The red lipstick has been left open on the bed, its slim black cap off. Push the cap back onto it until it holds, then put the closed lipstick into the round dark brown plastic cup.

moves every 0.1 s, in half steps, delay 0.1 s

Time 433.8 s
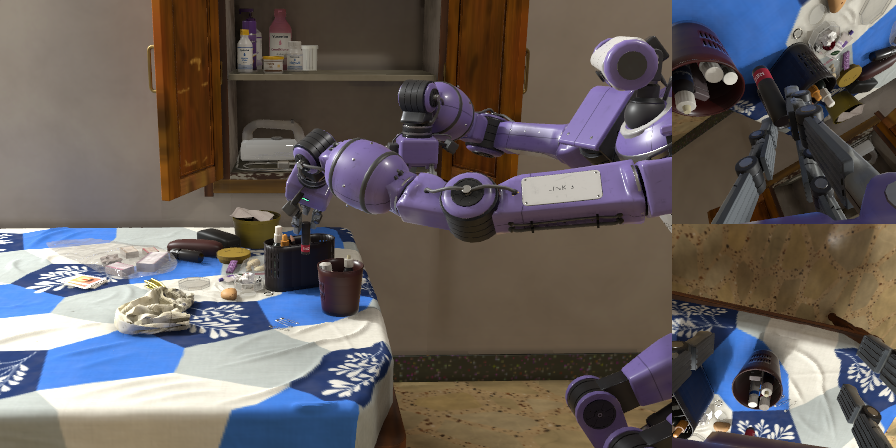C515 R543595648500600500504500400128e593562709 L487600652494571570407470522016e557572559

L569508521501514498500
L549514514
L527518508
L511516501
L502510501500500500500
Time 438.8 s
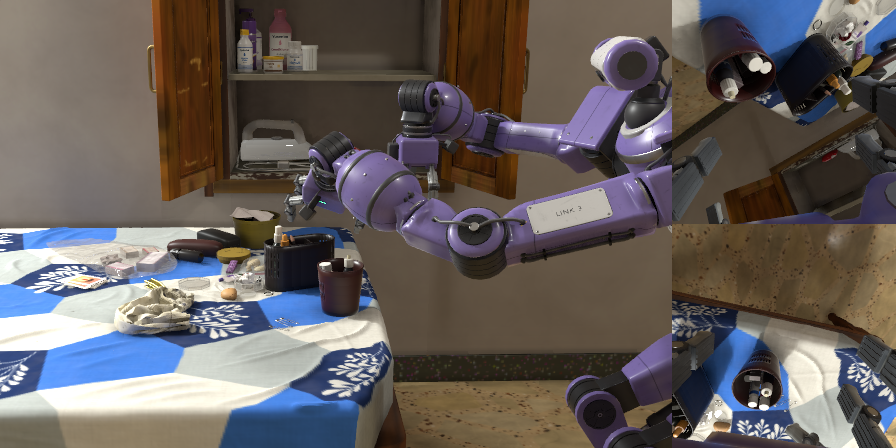C515 R543595648500600500504500400128e593562710 L495598641496568573406472521128e558583544

hold
hold
hold
hold
hold
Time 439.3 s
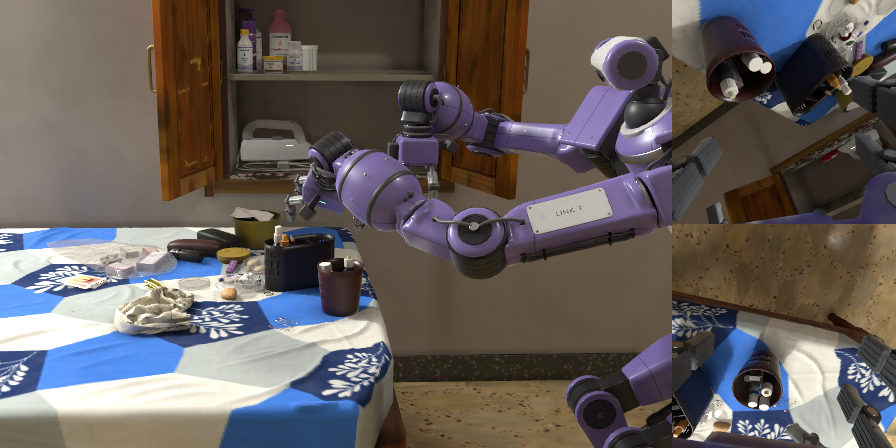C515 R543595648500600500504500400128e593562710 L495598641496568573406472521128e558583544

hold
hold
hold
hold
hold
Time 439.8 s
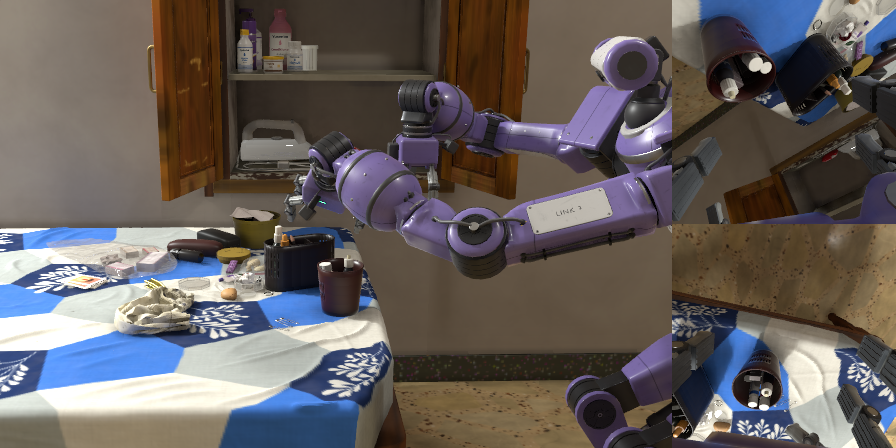C515 R543595648500600500504500400128e593562710 L495598641496568573406472521128e558583544

done
